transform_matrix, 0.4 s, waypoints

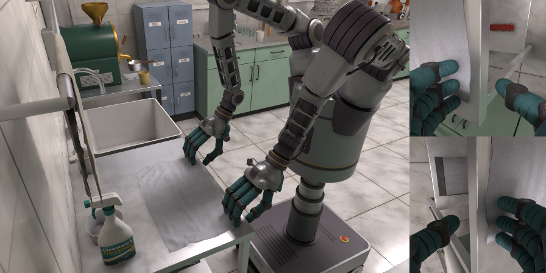R 568 -215 862, 52 0 -86, 86 0 52, 65, tips 0 -47 232, 37 46 234, 0 46 234, -37 46 235. L 571 193 862, 52 0 -85, -85 0 -52, 63, tips 0 46 232, 37 -45 235, 0 -45 235, -37 -45 235. Camera 1034 856 1695, -36 -78 -52, -91 42 0
right matrix: -0.004 0.856 0.517 0.568 1.000 0.002 0.004 -0.215 0.002 0.517 -0.856 0.862; gripper: 0.065; thumb: 0.000 -0.047 0.232; index: 0.037 0.046 0.234; middle: 0.000 0.046 0.234; ring: -0.037 0.046 0.235
left matrix: -0.001 -0.852 0.524 0.571 -1.000 0.002 0.001 0.193 -0.002 -0.524 -0.852 0.862; gripper: 0.063; thumb: 0.000 0.046 0.232; index: 0.037 -0.045 0.235; middle: 0.000 -0.045 0.235; ring: -0.037 -0.045 0.235

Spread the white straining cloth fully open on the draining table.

right matrix: -0.004 0.846 0.533 0.567 1.000 0.002 0.005 -0.215 0.003 0.534 -0.846 0.862; gripper: 0.058; thumb: 0.000 -0.044 0.232; index: 0.037 0.043 0.234; middle: 0.000 0.043 0.234; ring: -0.037 0.043 0.235
left matrix: -0.001 -0.843 0.538 0.569 -1.000 0.001 0.000 0.194 0.000 -0.538 -0.843 0.862; gripper: 0.055; thumb: 0.000 0.040 0.231; index: 0.037 -0.043 0.235; middle: 0.000 -0.041 0.235; ring: -0.037 -0.040 0.234
